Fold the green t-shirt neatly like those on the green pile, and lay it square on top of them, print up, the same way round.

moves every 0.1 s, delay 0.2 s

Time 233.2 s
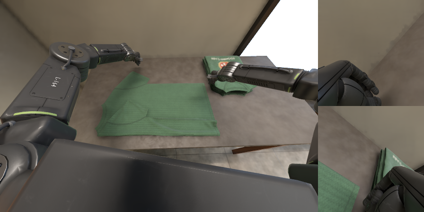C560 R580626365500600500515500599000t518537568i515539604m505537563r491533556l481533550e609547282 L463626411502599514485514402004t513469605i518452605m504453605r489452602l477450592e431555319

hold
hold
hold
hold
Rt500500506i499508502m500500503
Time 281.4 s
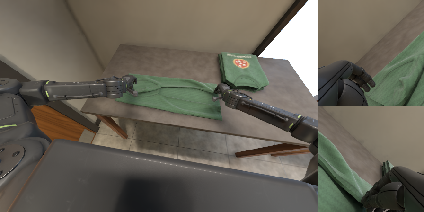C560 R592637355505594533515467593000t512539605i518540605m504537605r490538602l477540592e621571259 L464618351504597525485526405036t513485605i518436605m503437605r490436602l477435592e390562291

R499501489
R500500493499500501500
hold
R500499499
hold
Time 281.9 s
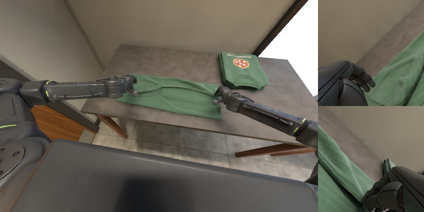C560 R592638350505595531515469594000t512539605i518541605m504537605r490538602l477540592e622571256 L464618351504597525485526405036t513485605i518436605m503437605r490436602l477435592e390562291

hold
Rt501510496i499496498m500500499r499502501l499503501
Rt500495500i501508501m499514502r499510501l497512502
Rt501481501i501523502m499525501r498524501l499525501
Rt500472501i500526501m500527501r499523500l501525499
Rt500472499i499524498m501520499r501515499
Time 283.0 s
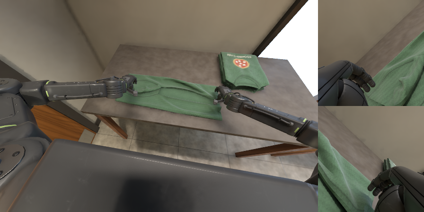C560 R592638350504595531515469594046t513510604i518569605m503568605r490568602l476569592e622571256 L464618351504597525485526405036t513485605i518436605m503437605r490436602l477435592e390562291

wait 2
R500499498498500500500
R500499496495500500500t499500501
R500499494491500501500
R500499493488500502500t499501501e501486508
R500498492486499503500t499501500
R500498492485499502500
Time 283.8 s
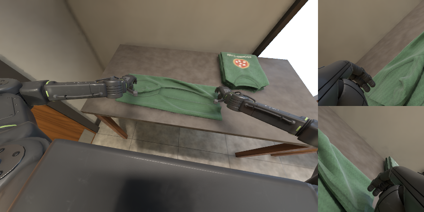C560 R592638349504597526515474595045t513510605i517568605m503568605r489569602l477570592e622569257 L464618351504597525485526405036t513485605i518436605m503437605r490436602l477435592e390562291

R500499492486500502500
R499499493487500502500
R500499495490500502500
Rt500499499
hold
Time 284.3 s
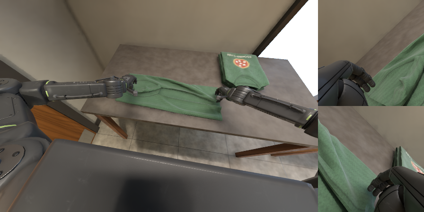C560 R592638346501600505515495599044t512511605i517568605m503568605r489569602l477570592e622563260 L464618351504597525485526405036t513485605i518436605m503437605r490436602l477435592e390562291

hold
Rt500498500
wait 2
R501492506502500499500t500506500i500494500m500494500r500494500l500494500
R503484513503500499500t500511500i500489500m500489500r500489500l500489500
R504479519504500499500t500506500i500498500m500499500r500494500l500495500
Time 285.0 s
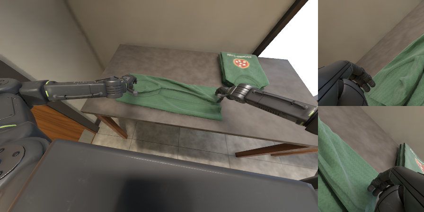C560 R592638345500600500515500599045t513510604i517568605m503568605r489569602l477570592e622562261 L464618351504597525485526405036t513485605i518436605m503437605r490436602l477435592e390562291

R505478521504500499500t501517496i500492498m500496498r500495500l500496500
R504477522504500499500t500501500i500496500m500496500r500497500l500497500
R505476522504500499500t499500501r500497500
R504476522505500500500t499500501m501500500r500496500l500497500e496491511
R504477522505500500500t501518494i500491497m500496498r500496500l500496500
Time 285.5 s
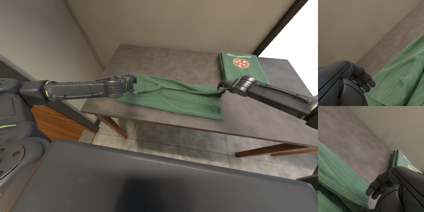C560 R594630353501600505515495599020t514526603i517557604m503559605r489559602l477560592e621560264 L464618351504597525485526405036t513485605i518436605m503437605r490436602l477435592e389562291

R503484520504500499500t500503500i500498500m500498500r500498500l500498500
R503491519503500499500t500494502i500502501m500499501r500502500l500502500
R503496521503500499500m500501501
R504498524504500500500
R505498527505500499500
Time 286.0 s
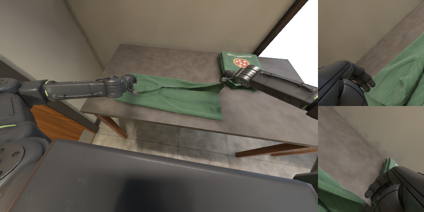C560 R596621363502599511515489598015t513528603i517554605m503556605r489555602l476557592e619557268 L464617351504597525485526405036t513485605i518436605m503437605r490436602l477435592e389562291

R506498528505500499500
R505497528505500499500
R505497527504501499500
R504497524504501499500
R503498520
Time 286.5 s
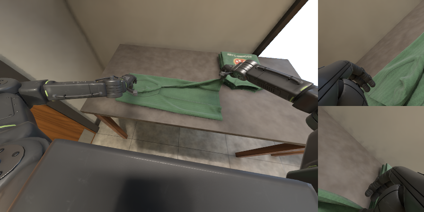C560 R598621375502599517515483598021t513522605i517556606m503557605r489557602l476559592e614559275 L464617351504597525485526405036t513485605i518436605m503437605r490436602l477435592e389562291

R502499512503500499500
hold
R500499500501500500500
hold
hold
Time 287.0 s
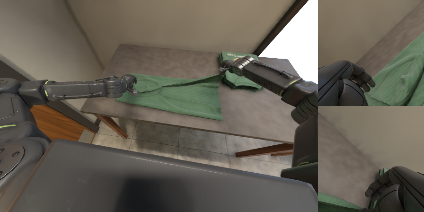C560 R599620383503598521515479597021t513522605i517556606m503557605r489557602l476559592e609560280 L464617351504597525485526405036t513485605i518436605m503437605r490436602l477435592e389562290

R500500499
hold
hold
hold
hold
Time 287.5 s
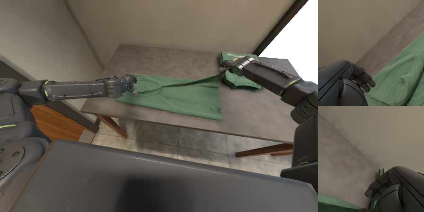C560 R599620384503598521515479597021t513522605i517556606m503557605r489557602l476559592e609560281 L464617351504597525485526405036t513485605i518436605m503437605r490436602l477435592e389562290

hold
R500496493
R499494487499500500500e507493493
R498493481
R498493478
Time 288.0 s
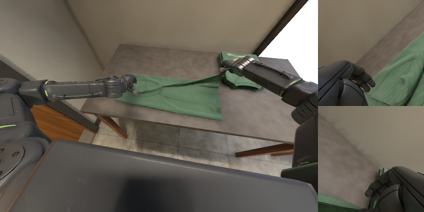C560 R599620382503598521515479597021t513522605i517556606m503557605r489557602l476559592e609560280 L464617351505597525485526405036t513485605i518436605m503437605r490436602l477435592e389562290

R498495477498500501500
R498497476
R499499476497500501500
R499502475497500500500
R499507474496500500500
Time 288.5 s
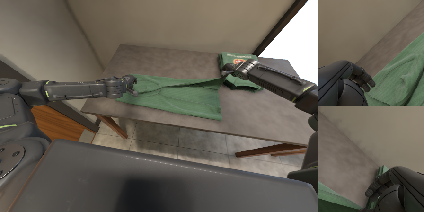C560 R599618373503598519515481597021t513522605i517556606m503557605r489557602l476559592e615559274 L464618351504597525485526405036t513485605i518436605m503437605r490436602l477435592e390562291

R498513474496499501500
R498517476495499501500
R499519478495500501500
R498519481495500501500
R498518483495500501500
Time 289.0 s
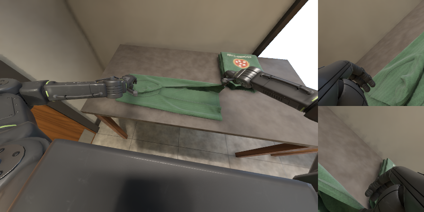C560 R598623363502599513515487598021t513522605i517556606m503557605r489557602l476559592e620559267 L464618351504597525485526405036t513485605i518436605m503437605r490436602l477435592e389562291

R498517485495500501500e500501499
R498517486495500501500
R498517487495500501500
R498517489495500501500
R498515491
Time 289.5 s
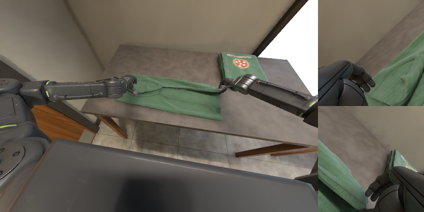C560 R597632356501600505515495599021t513522605i517556606m503557605r489557602l476559592e620561265 L464618351504597525485526405036t513485605i518436605m503437605r490436602l477435592e390562291

R499513493497500500500
R499509496
hold
hold
hold
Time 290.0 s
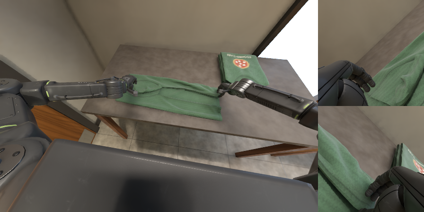C560 R597638353500600500515500599021t513522605i517556606m503557605r489557602l476559592e620563265 L464618351504597525485526405036t513485605i518436605m503437605r490436602l477435592e390562291

L509500501499500501500
L518500504497500501500
L528501507496500501500
L532502508495500501500
L536502510495500501500e532503530
L539502511494500501500
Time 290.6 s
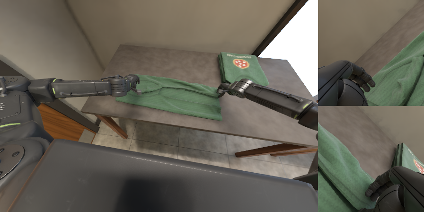C560 R597638353500600500515500599021t513522605i517556606m503557605r489557602l476559592e620563266 L469619352504597523485523404036t513485605i518436605m503437605r490436602l477435592e394563295

L542502512494500501500
L544502512493500501500
L546504511493500501500
L548506511492500501500e549503524
L550506511492500501500e553502522
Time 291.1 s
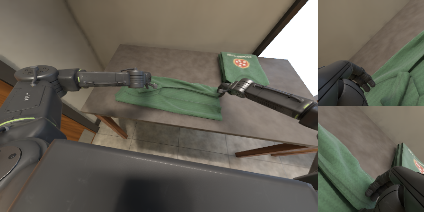C560 R597638353500600500515500599021t513522605i517556606m503557605r489557602l476559592e620563265 L486620357502599513485513402036t513485605i518436605m503437605r490436602l477435592e409565308

L551506512492500501500e555502518
L551506511493500501500e556504514
L551507511493500501500e557504510
Rt499500500 L552508510493500501500e559505506
Rt499500499 L554508511494500500500e563505502
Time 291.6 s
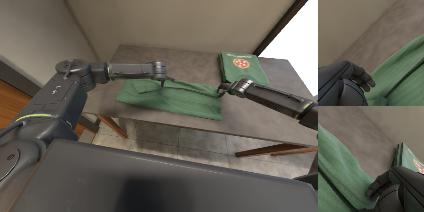C560 R597638352500600500515500599021t513522605i517556606m503557605r489557602l476559592e620563265 L508623363500600500485500401036t513485605i518436605m503437605r490436602l477435592e432566317

L556509511494500500500e568505497
L556511511495500500500
Rt499499500 L550512509495500501500
L542514507496500501500
L527516504497500500500
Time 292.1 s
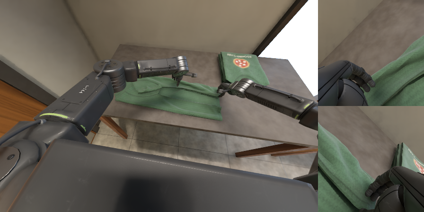C560 R597638352500600500515500599021t513523604i517556606m503557605r489557602l476559592e620563265 L533627368498599489485489402036t513485605i518436605m503437605r490436602l477435592e461568318

L515520501498500500500
L505524500
L500526499
Rt500499501 L498519499
hold
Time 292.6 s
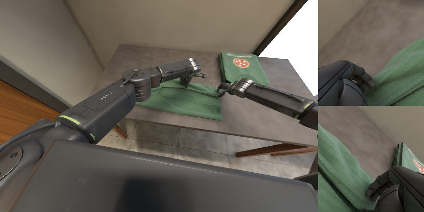C560 R596637352500600500515500599021t512522604i517556606m503557605r489557602l476559592e619563265 L545635370497598482485482403036t513485605i518436605m503437605r490436602l477435592e482571310

L498502499
Li500501500
hold
R499499498 L498499498i500501501
R499499497t500500499 L498499496
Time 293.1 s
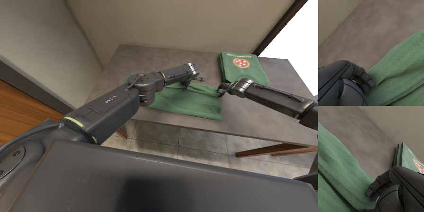C560 R596637352500600500515500599022t513522605i517556606m503557605r489557602l476559592e619563265 L545640370497599483485483403035t513485605i518437605m503437605r490436602l477435592e485573308

R499499496 L498500493
R498499494 L497500491
R497499493 L496500489
R497500492 L496499488i500500499
R497500492t500500501 L496499487
R496500492 L497499487
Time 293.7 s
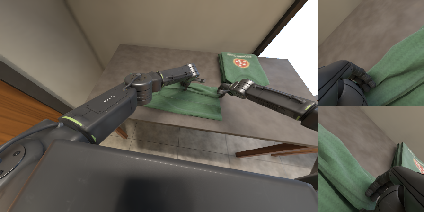C560 R596637351500600500515500599021t513522604i517556606m503557605r489557602l476559592e620563264 L545640368497599483485483403035t513485605i518437606m503437605r490436602l477435592e482574309

R497499492 L497499487
R497499492e501497498 L497499487e492499504
R497499492 L496499487e492498503
R497500493 L497499489e494499503
R498500493 L497499491e496501501
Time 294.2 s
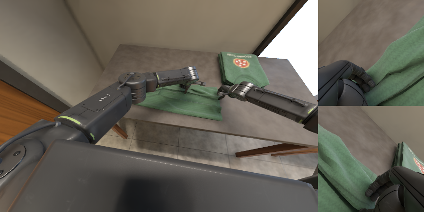C560 R595638348500600500515500599021t513522605i517556606m503557605r489557602l476559592e621562262 L544640362497599483485483403035t513485605i518437605m503437605r490436602l477435592e476575312

L498500493e498501500
hold
L499500498
Li500500501
hold
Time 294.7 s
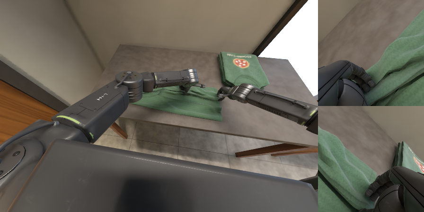C560 R595638346500600500515500599021t513522605i517556606m503557605r489557602l476559592e622562261 L544641359497599483485483403035t513485605i518437605m503437605r490436602l477435592e473575313

hold
hold
R498499499
hold
Li501500499
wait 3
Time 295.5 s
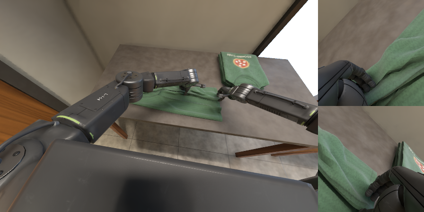C560 R595638346500600500515500599021t513522605i517556606m503557605r489557602l476559592e622562261 L544641359497599483485483403035t513485605i518437605m503437605r490436602l477435592e473575313

hold
L499499501i500499500
L499499505i499499500
L500499508
L501499510i499500501
L502499511i500500501
L502500512
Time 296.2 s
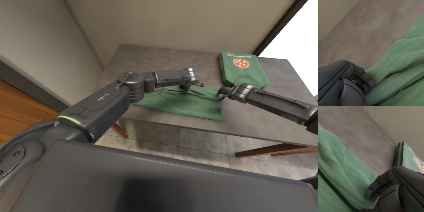C560 R595638346500600500515500599021t513522605i517556606m503557605r489557602l476559592e622562261 L544641361497598483485483403035t513485605i517437605m503437605r490436602l477435592e475575312

L502500513
L501500513
L500499513i500498500
L500499512
L500499511
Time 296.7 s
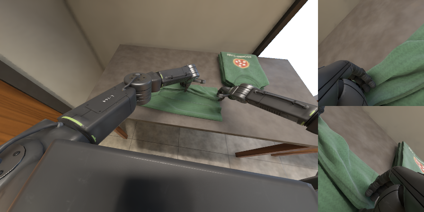C560 R595638346500600500515500599021t513522605i517556606m503557605r489557602l476559592e622562261 L545641367497598483485482403035t513485605i518438606m503437605r490436602l477435592e481574310

L500498508
Rt499499499 L499493504i500498500
L498487500
L498482499
L496481498i500501500
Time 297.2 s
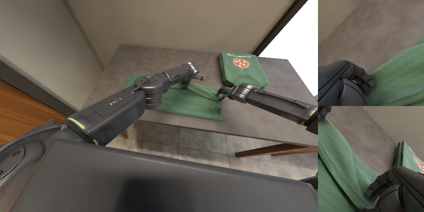C560 R595638346500600500515500599021t513522604i517556606m503557605r489557602l476559592e621562261 L546640372497598483485482403036t513485605i518436605m503437605r490436602l477435592e491572304

Rt500500501 L489483497502500499500
L480486495505500499500
L470488494507500498500e443498525
L464488493508500498500
L458487492509500498500
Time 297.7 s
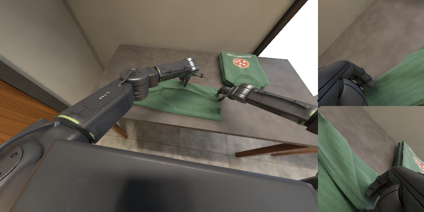C560 R595638346500600500515500599021t513522605i517556606m503557605r489557602l476559592e621562261 L542633371498599487485487402035t513485605i518437605m503437605r490436602l477435592e479571312

L455485491510500498500
R499499499 L453484490510500498500
L452484491510500498500
L454484493510500499500e449492500
L458485495510500499500e455491497
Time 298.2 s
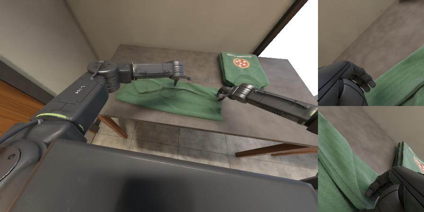C560 R595638346500600500515500599021t513522605i517556606m503557605r489557602l476559592e622562261 L524627369501600503485503401035t513485605i518437605m503437605r490436602l477435592e452568319

L464487496508500499500
L470489496507500499500
L480494497
R499499499 L490497498
hold
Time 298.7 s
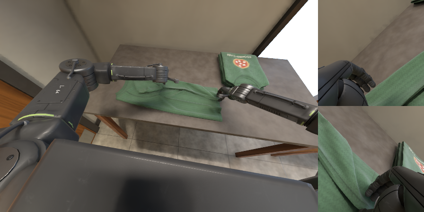C560 R595639346500600500515500599021t513522605i517556606m503557605r489557602l476559592e622562261 L508621367503599517485517403035t513485605i518437605m503437605r490436602l477435592e432566317

hold
R499501500498500500500
R498502501495500501500
R497504502492500501500
R496505503491500502500
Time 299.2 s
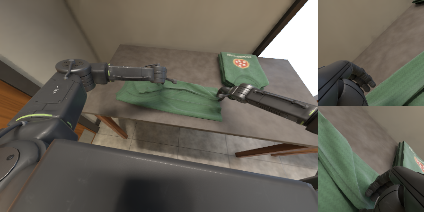C560 R595639346500600499515501599021t513522605i517556606m503557605r489557602l476559592e622562261 L507621367503598517485517403035t513485605i518437605m503437605r490436602l477435592e430566317

R496506504490500501500
R495506503491500501500
R496506502491500501500
R496505502493500501500
R497503501495500501500
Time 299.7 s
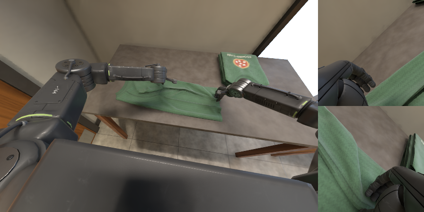C560 R593642347498599485515515598021t513522605i517556605m503556605r489557602l476559592e619562267 L507621367503598517485517403035t513485605i518437605m503437605r490436602l477435592e430566317

Ri501502500
Rm500502501
Ri501503501
R499502498i500504501m500503501
Rt499493499
Rt497481499
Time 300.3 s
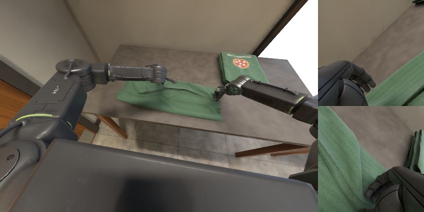C560 R593642348497598480515520597020t513522605i518554605m503555604r489557602l476559592e617562270 L507621367503598517485517403035t513485605i518437605m503437605r490436602l477435592e430566317

Rt496476500
Rt496476499
Rt496478496
Rt497476493
Rt498478493
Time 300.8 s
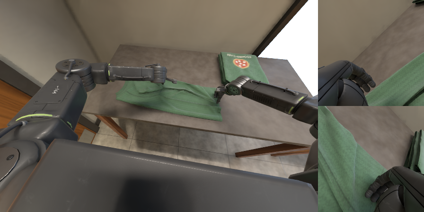C560 R593642348497598480515520597037t509503606i517553604m503554604r489557602l476559592e617562270 L507621367503598517485517403035t513485605i518437605m503437605r490436602l477435592e430566317

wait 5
Rt500496499
Rt499491497
Rt498484494
hold
hold
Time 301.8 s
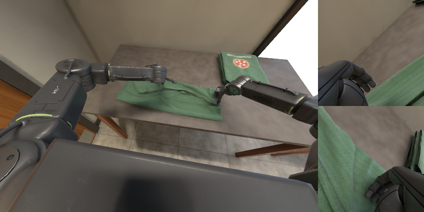C560 R593642347497598480515520597046t508494604i517552604m504554604r489556602l476559592e617562270 L507621367503598517485517403035t513485605i518437605m503437605r490436602l477435592e430566317

hold
hold
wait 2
R500497499502500500500t506511502i500511501m500510501r500507500l501506500 L503501497502500499500t500505500i500495500m500495500r500495500l500494500
R500492499505500499500t506517502 L508502495504500499500
R501487500507500499500t505515501 L512503493506500499500
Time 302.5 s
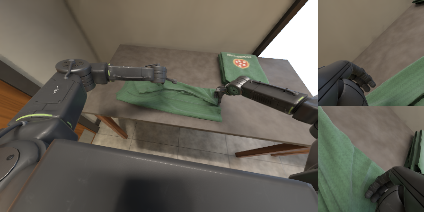C560 R593642347497598480515520597052t506488602i517552604m504553604r489557602l476559592e617562270 L507621367503598517485517403035t513485605i518437605m503437605r490436602l477435592e430566317

R501484500508500499500t502512500 L515504493507500499500
R500484501508500499500t500512500 L517505492507500499500
R500486501508500499500t501514499i500491499m500495500r500495500l500495500 L519506491508500499500
R500489503506500499500t502527494i500482496m500489498r500491500l500491500 L520506490509501498500e519510501
R501492505505500499500t500501500i500501500m500501500r500501500l500501500 L521507489509500498500e520510500
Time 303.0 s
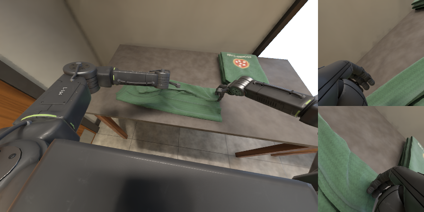C560 R593637348498599489515511598040t513510604i517563605m503563605r489563602l477565592e619561266 L512622365504597525485525404045t513489605i518432605m503432605r490431602l477429592e434569317

R502492509506500499500i500510502r500505500l500505500 L522507489510500498500
R503492512507500499500l500506500 L522507489510500498500
R503490513507500499500 L522507489510500498500
R503489514507500498500i500501500m500501501 L521507488509500498500
R503489514508500498500 L521507488509500498500
